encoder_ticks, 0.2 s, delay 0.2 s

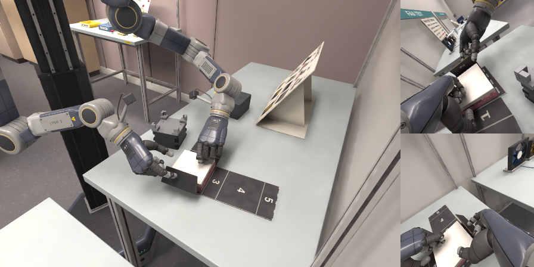R joints -32 14 -14 94 -12 -55 96, 470 149 76, 19 80 -57, 91 -37 -21, 35, tips 15 16 125, 14 88 125, 6 44 74, -10 40 66, -21 39 59. L joints 78 60 -94 86 96 -57 -58, 469 270 31, 6 -10 -99, -55 83 -11, 21, tips 16 -22 106, 17 -71 107, 6 -44 74, -10 -40 66, -21 -39 60. Torso joints 613. Base. Camera 904 -73 527, -65 48 -58, 58 82 3
1685,2207,1891,3118,1911,1420,3135,35,15,16,125,14,88,125,6,44,74,-10,40,66,-21,39,59,2932,2728,974,3031,3140,1404,1389,21,16,-22,106,17,-71,107,6,-44,74,-10,-40,66,-21,-39,60,613,0,0,2048

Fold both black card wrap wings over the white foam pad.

1670,2159,1884,3078,1912,1584,3178,30,15,17,124,15,81,125,6,44,74,-10,40,66,-21,39,59,2928,2728,972,3027,3137,1406,1390,22,16,-22,106,16,-75,110,6,-44,75,-9,-40,66,-21,-39,60,612,0,0,2048
